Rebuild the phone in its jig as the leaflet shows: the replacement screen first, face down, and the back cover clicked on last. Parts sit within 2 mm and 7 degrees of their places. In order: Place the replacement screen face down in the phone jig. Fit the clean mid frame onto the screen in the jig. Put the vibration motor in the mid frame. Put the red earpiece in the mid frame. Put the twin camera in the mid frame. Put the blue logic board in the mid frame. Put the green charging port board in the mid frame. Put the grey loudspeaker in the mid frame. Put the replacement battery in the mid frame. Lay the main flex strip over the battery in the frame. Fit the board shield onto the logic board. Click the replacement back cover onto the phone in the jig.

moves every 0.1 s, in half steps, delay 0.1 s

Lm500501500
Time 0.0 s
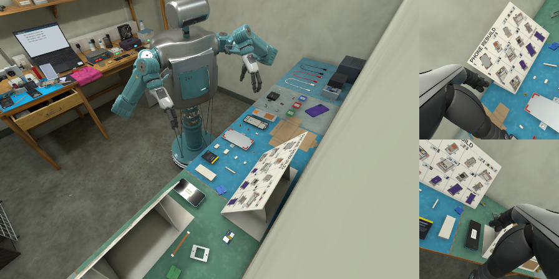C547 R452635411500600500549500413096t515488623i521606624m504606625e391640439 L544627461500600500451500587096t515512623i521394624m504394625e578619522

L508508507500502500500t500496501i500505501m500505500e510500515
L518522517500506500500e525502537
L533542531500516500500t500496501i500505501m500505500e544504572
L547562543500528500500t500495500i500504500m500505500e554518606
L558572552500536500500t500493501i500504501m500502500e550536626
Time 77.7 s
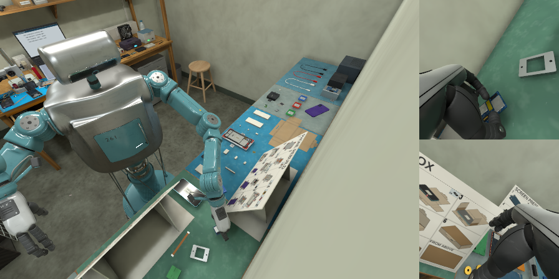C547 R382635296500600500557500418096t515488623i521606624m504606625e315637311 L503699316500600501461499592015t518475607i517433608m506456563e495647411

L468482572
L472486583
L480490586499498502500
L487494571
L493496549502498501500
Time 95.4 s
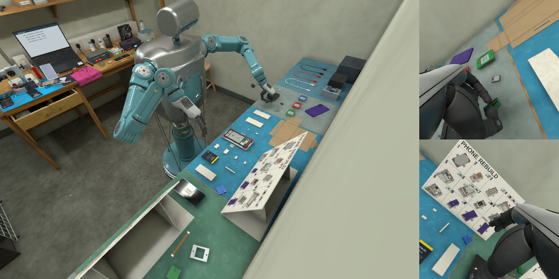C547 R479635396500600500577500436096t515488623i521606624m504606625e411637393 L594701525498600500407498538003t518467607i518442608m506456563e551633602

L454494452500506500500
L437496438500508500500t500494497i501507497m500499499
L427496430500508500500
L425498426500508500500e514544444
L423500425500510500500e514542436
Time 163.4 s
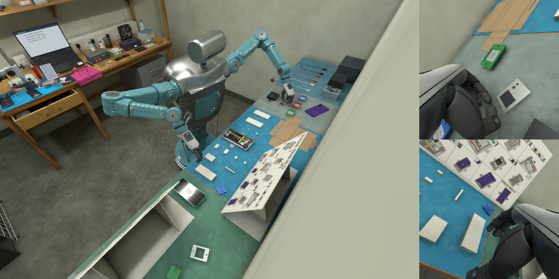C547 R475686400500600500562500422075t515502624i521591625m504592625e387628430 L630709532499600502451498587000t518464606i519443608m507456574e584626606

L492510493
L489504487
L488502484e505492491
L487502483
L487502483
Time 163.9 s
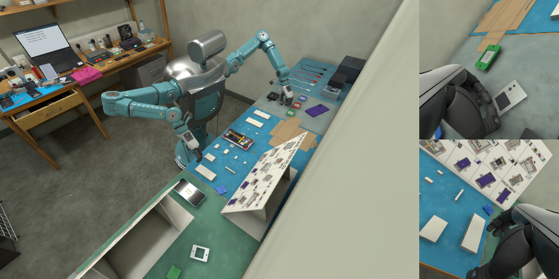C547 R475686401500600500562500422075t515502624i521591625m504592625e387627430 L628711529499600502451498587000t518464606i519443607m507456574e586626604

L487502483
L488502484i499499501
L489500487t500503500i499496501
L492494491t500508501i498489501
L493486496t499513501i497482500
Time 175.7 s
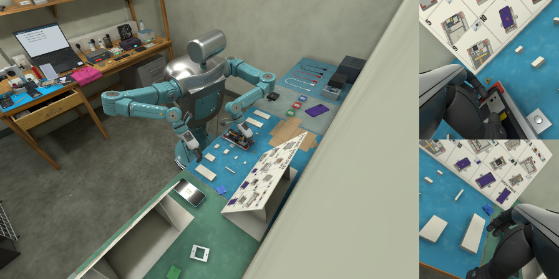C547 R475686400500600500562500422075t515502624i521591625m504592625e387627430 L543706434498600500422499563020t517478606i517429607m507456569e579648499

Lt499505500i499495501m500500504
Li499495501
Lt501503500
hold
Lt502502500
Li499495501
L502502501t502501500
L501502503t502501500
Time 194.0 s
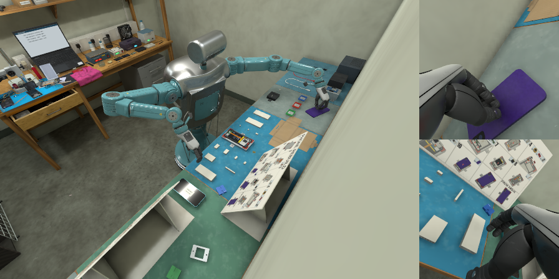C547 R475686400500600500562500422075t515502624i521591625m504592625e387628430 L678704510501600499453501588002t515462625i521448626m504442625e606652567

L504498493t500518500i500481499m500483500
L504496493500502500500t500518500i500483499m500482500
Lt500518500i500482500m500482500
Lt500515500i500486500m500486500
hold
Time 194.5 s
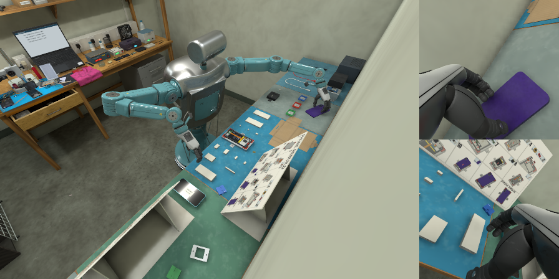C547 R475686400500600500562500422075t515502624i521591625m504592625e387628430 L678703508501600499455501589055t515488625i521418626m504417626e606653564

Lt500504499
hold
hold
L503504499
L503506499
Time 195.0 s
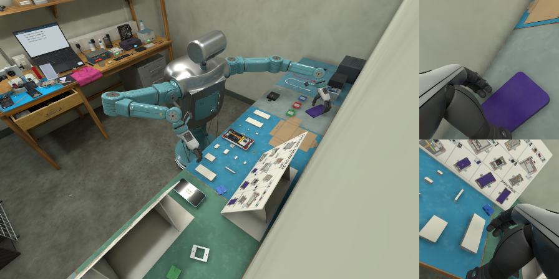C547 R475686400500600500562500422075t515502624i521591625m504592625e387628430 L678703508501600499455501589072t515497624i521410626m504409626e606652564

L501508498
L501508498
L501508498
L499508497
hold
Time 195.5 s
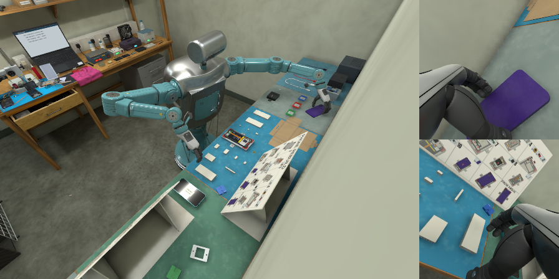C547 R475686400500600500562500422075t515502624i521591625m504592625e387628430 L679705508501600499455501589072t515497624i521410626m504409626e607653563

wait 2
Lt500493500i500504500m500505500
hold
Lt500498500i500504500m500505500
Lt500496501i500501500m500501500
Lt500492500i500503500m500502499
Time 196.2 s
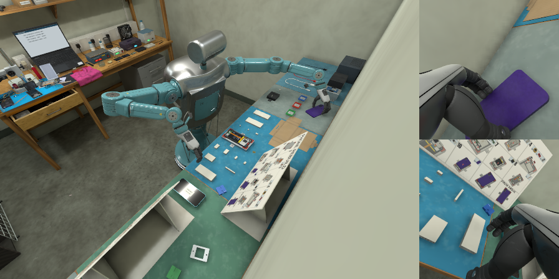C547 R475686400500600500562500422075t515502624i521591625m504592625e387628430 L679705508501600499455501589065t515493624i521413626m504413626e607654563

hold
Li500503500m500502500
Lt501495500
Li500502500
Lm500503500
hold
L500504500
L500506500502500501500
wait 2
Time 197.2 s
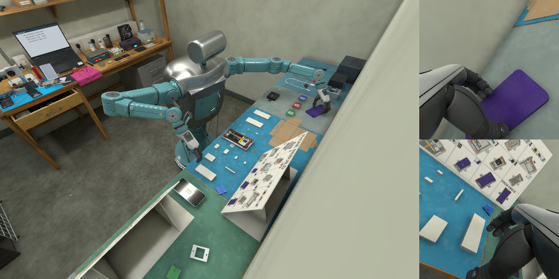C547 R475686401500600500562500422075t515502624i521591625m504592625e387628430 L679705508500600499455501589059t515489624i521416626m504413625e607654562

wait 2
L502504501
L502500501
L500496500
L500494500
L500492500
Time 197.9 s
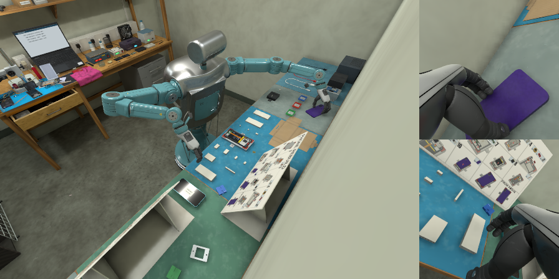C547 R475686400500600500562500422075t515502624i521591625m504592625e387628430 L679705508500600500455500589059t515489624i521416626m504413625e607653562

L501492498
L501492498498500499500
L500492500
hold
hold
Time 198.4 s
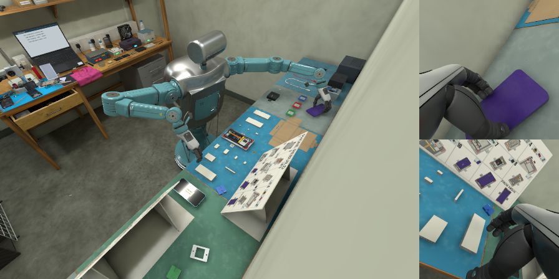C547 R475686400500600500562500422075t515502624i521591625m504592625e387628430 L679703508501600499455501589059t516489625i521416626m504413625e607653562

hold
L497486498
L490472497
L474464489500502500500e497476529
L454468480500506500500
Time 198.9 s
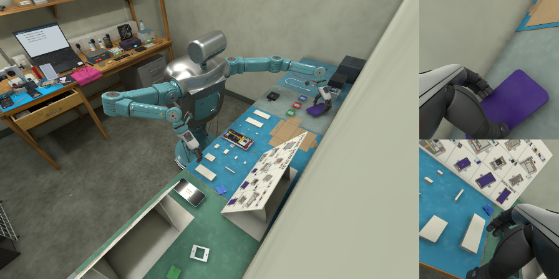C547 R475686400500600500562500422075t515502624i521591625m504592625e387628430 L678700507501600499455501589059t516489625i521416626m504413625e606651564

L435476472500512500500
L427486467500516500500
L423494465499520502500
L421498466501520503500
L420500467501520503500
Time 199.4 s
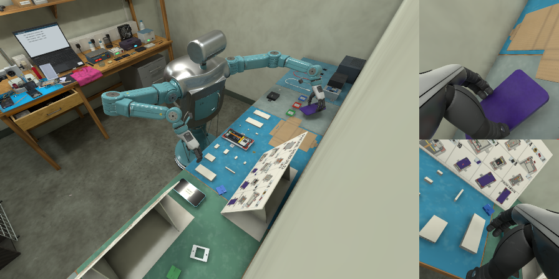C547 R475686400500600500562500422075t515502624i521591625m504592625e387628430 L661694500501600499465501594059t516489625i521416626m504413625e605648574

L420500467500520500500
L419500469499522502500
L418500466499522502500e498494508
L421500466499520502500
L421498466500520500500
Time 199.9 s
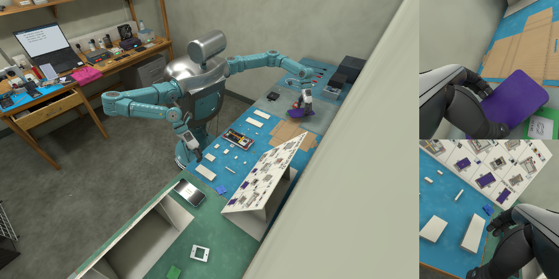C547 R475686400500600500562500422075t515502624i521591625m504592625e387628430 L639695491501600499484501599059t516489625i521416626m504413625e604648578

L421498466500520500500
L422498464499520502500
L420500463501520503500
L420502463502520501500
L423502465500520500500e505494471
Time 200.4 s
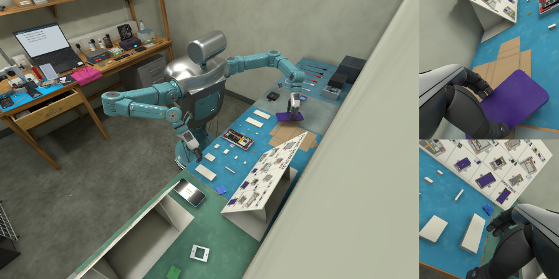C547 R475686401500600500562500422075t515502624i521591625m504592625e387628430 L618694481500600499503501600059t516489625i521416626m504413625e605648575

L424500468499520502500e504492472
L422498467499520502500
L422500467500520500500
L422502464500520500500
L422502464499520502500
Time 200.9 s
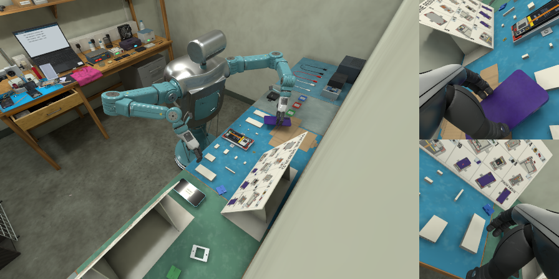C547 R475686400500600500562500422075t515502624i521591625m504592625e387628430 L597694472500600500521500598059t516489625i521416626m504413625e606647566

L421500466499520502500e502494453
L420498467500520500500e500490449
L420498467500520500500e497490445
L421500466499520502500
L421500466499520502500
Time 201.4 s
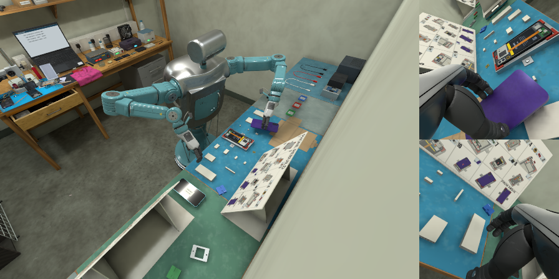C547 R475686401500600500562500422075t515502624i521591625m504592625e387627430 L575694462500600500539500592059t516489625i521416626m504413625e606645553

L421500466500520500500
L421500466500520500500
L422502464500520500500
L421502466499520502500e477496431
L422504467499518502500e475494435
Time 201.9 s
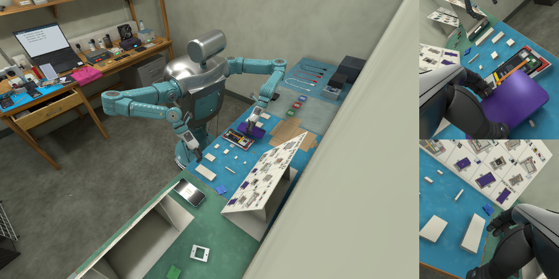C547 R475686401500600500562500422075t515502624i521591625m504592625e387627430 L554695452500600500556500583059t516489625i521416626m504413625e603646535

L427506470498514499500
L438510471498508499500
L457514482
L477516491
L492512498
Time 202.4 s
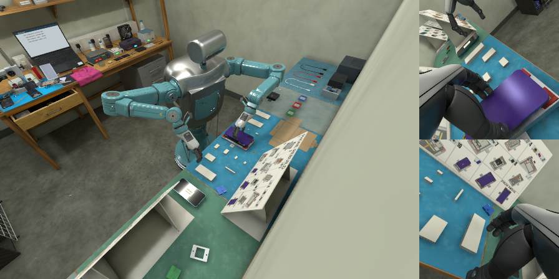C547 R475686400500600500562500422075t515502624i521591625m504592625e387627430 L537697445500600499564500577059t516489625i521416626m504413625e597645520

hold
hold
hold
L503504499
L504506498500502500500
hold
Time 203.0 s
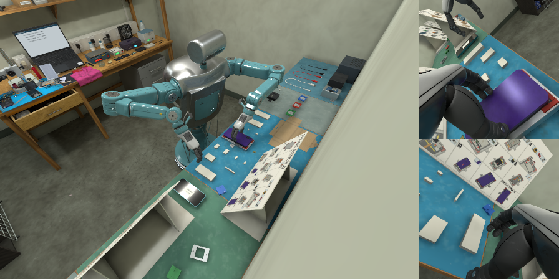C547 R475686400500600500562500422075t515502624i521591625m504592625e387627430 L536699444500600499564501577059t516489625i521416626m504413625e596646519

L500502500
hold
L500500500
hold
L500500500500498500500
hold
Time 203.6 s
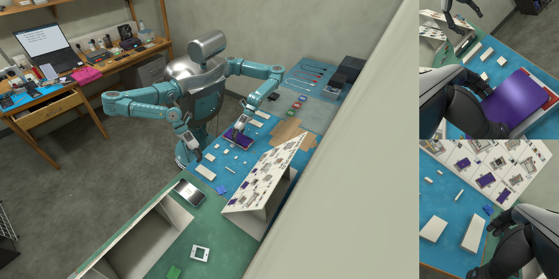C547 R475686400500600500562500422075t515502624i521591625m504592625e387627430 L536699444500600499565501576059t516489625i521416626m504413625e596647519

L499500502
hold
hold
hold
L501500498
hold
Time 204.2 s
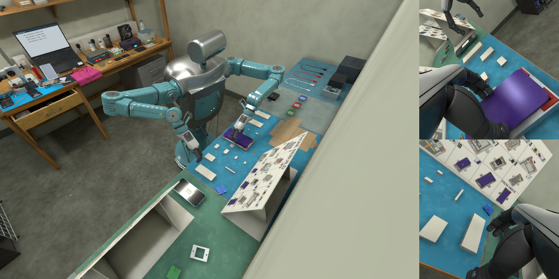C547 R475686400500600500562500422075t515502624i521591625m504592625e387627430 L536699444500600499564501577059t516489625i521416626m504413625e596647519

L499498497
hold
L500500500
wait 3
L500504500
L500510500
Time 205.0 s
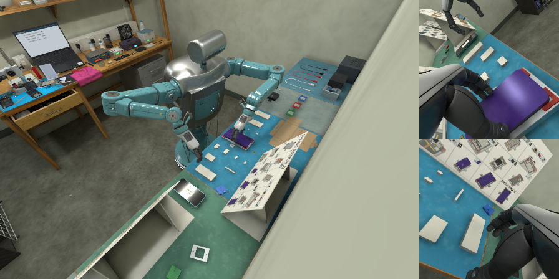C547 R475686400500600500562500422075t515502624i521591625m504592625e387627430 L536699444500600499564501577059t516489625i521416626m504413625e596647519

L500512500
L500512500
L500512500
hold
hold
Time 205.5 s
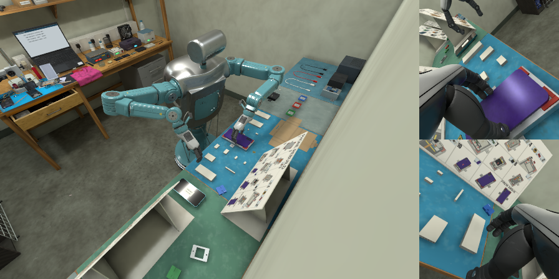C547 R475686401500600500562500422075t515502624i521591625m504592625e387627430 L536700444500600499564501577059t515489624i521416626m504414625e596648519

L500506500t500485499i499507500m500505500
L502502501t501478497i499512499m500508499
Lt501485499i500507500m500505500
L500502500t500498500i500499500m501500500
Lt500507500i500494500m500496500
L500502500t500509500i500493500m500496500
Lt500510500i500493500m500496500
Lt500509499
Lt500506499i500500499
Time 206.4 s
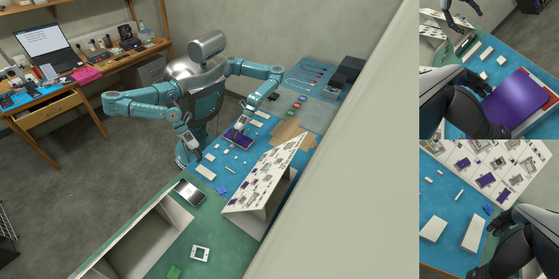C547 R475686400500600500562500422075t515502624i521591625m504592625e387627430 L536700444500600499564501577071t515495625i521410626m504410625e596648519

L500498500t500501500i500501500
L502484501t500498500
L504470500t500497500
L512464503
L520464502503500499500e504476509
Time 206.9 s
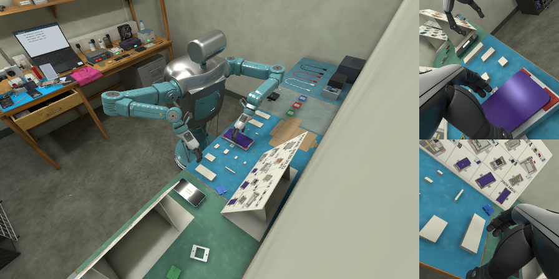C547 R475686400500600500562500422075t515502624i521591625m504592625e387627430 L536697444500600499564501577074t515498624i521409626m504409625e597646519

L513476501
hold
hold
L500500500
L499500502t500496500i500501500m500503500
L490504506t500490500i500507500m500508500
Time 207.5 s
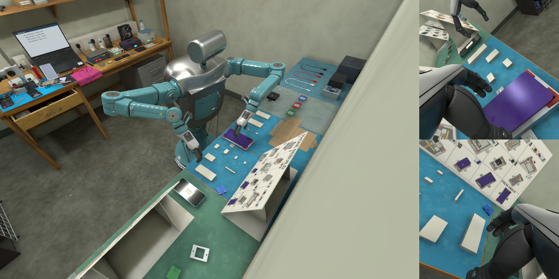C547 R475686401500600500562500422075t515502624i521591625m504592625e387628430 L539692445500600500564500577073t515497624i521410626m504409625e597643520

L480506511t500487500i500510500m500512500
L472508516t500488500i500510500m500512500
L469510517t500489500i500511500m500512500
L468512516499500502500t500491500i500512500m500505500
L468516516t500498500i500506500m500505500
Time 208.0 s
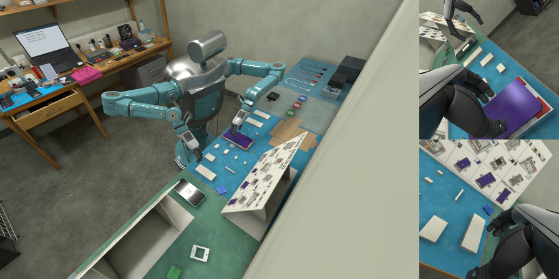C547 R475686401500600500562500422075t515502624i521591625m504592625e387628430 L533694448500600500564500577041t515480624i521424626m504426625e597643520

L474520513t500498500i500504500m500504500
L483524509i500504499m500502500
L493522505t501485497i500512497m500505498
L499516502t499500500i500501500m500501500
L502512501t500490498i500505499m500504499
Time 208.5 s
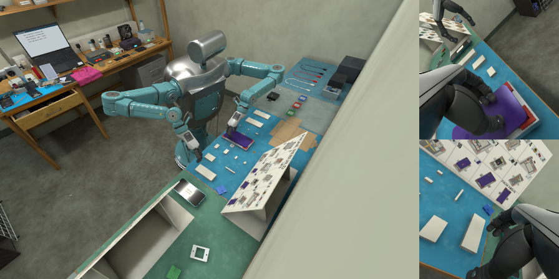C547 R475686400500600500562500422075t515502624i521591625m504592625e387628430 L528700451499600500564500577022t516471623i521436624m504431624e596646518

L502512501t499505501i500494501m500499501
Lt499505502i500495501
Lt499508502i500493501
Lt499508502i500494501m500497501
Lt500509501
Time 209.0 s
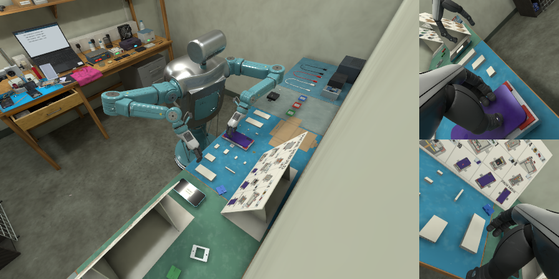C547 R475686401500600500562500422075t515502624i521591625m504592625e387628430 L528700450499600499564501577025t515472624i521431625m504432625e596646518

Lt500509501
Lt500509501
Lt500508501
hold
hold
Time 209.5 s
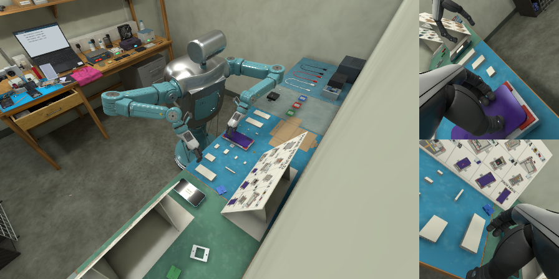C547 R475686401500600500562500422075t515502624i521591625m504592625e387628430 L528700450499600499564501577031t515476624i521430625m504431625e596646518

L503504502
L505494499t499511501i500495500m499494500e501488503
L513478494t500516500i500488500m499488500
L521464487t500515500i500487500m500486500
L533470482t500512500i500486500m500485500
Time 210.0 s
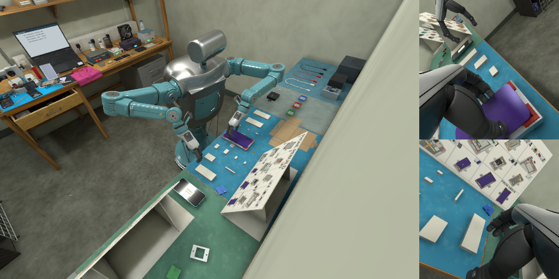C547 R475686400500600500562500422075t515502624i521591625m504592625e387627430 L530697450499600500564500577053t515489625i521421626m503422626e596644519

L543482478t500511500i500486500m501485500
L539490481501500498500t500511500i500486500m500486500
L528492484
L515494490
hold
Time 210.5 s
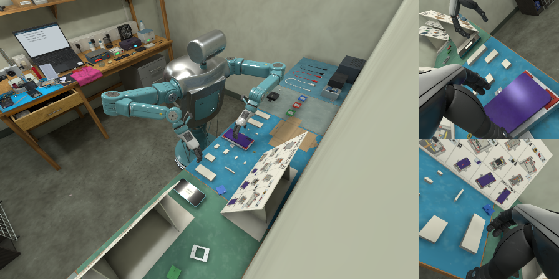C547 R475686400500600500562500422075t515502624i521591625m504592625e387627430 L538693445500600500564500577090t515506625i521401626m504402626e597643521

hold
hold
L505488507500496500500t500506498i500494498m500493499
L513472517500492500500
L527456529500486500500i500495499m500494500
L538446543500478500500e521462559
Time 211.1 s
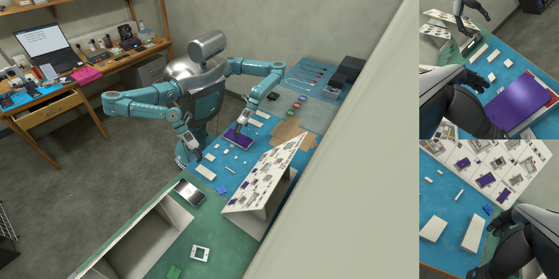C547 R475686400500600500562500422075t515502624i521591625m504592625e387627430 L540690446500600500562500579096t515510624i521396624m504396625e598642523

L549452556500474500500e524466574
L557464565500474500500e524480586
L560478567502474501500e523494592
L555488564502476501500e515498585
L543496550500482500500
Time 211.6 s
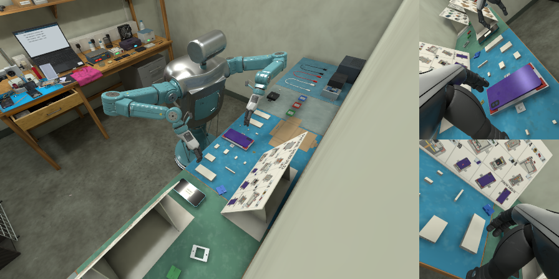C547 R475686401500600500562500422075t515502624i521591625m504592625e387628430 L553679462500600500542500591096t515512623i521394624m504393625e604636543

L531498534501490498500
L516498516503496499500
L504500505
hold
hold
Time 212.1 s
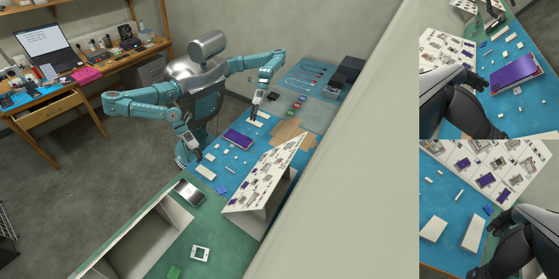C547 R475686400500600500562500422075t515502624i521591625m504592625e387627430 L560678470500600500534500594096t515512623i521394624m504393625e605636554

hold
hold
hold
hold
hold
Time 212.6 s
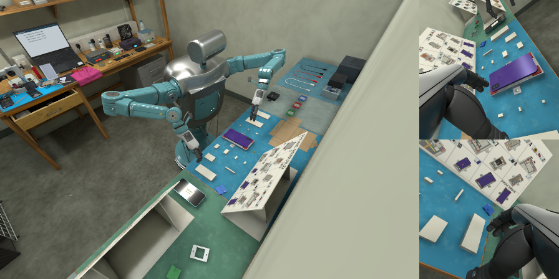C547 R475686400500600500562500422075t515502624i521591625m504592625e387627430 L560678470500600500534500594096t515512623i521394624m504393625e605636554

hold
hold
hold
hold
hold
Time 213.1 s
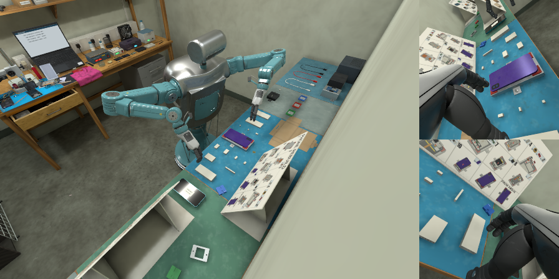C547 R475686400500600500562500422075t515502624i521591625m504592625e387627430 L560678470500600500534500594096t515512623i521394624m504393625e605636554

done
